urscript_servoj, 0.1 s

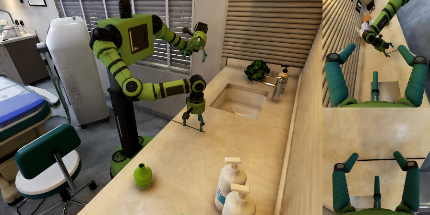R joints 51 17 -52 72 -133 97 99, 541 -124 878, 0 0 -100, -87 -50 0, 89. L joints 31 42 -17 127 -90 65 -37, 439 55 1167, 28 -89 -36, -94 -18 -28, 102. Torso joints 805. Camera 842 -812 1474, -49 68 -55, 83 56 -5
servoj([0.8886, 0.3034, -0.9058, 1.2564, -2.3208, 1.6979, 1.7268]) # right
rq_move(33) # right
servoj([0.5452, 0.7309, -0.3000, 2.2233, -1.5699, 1.1396, -0.6371]) # left
rq_move(0) # left
set_torso([0.805])

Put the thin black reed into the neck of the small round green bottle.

servoj([0.8726, 0.2970, -0.9155, 1.2313, -2.3324, 1.6641, 1.7182]) # right
rq_move(132) # right
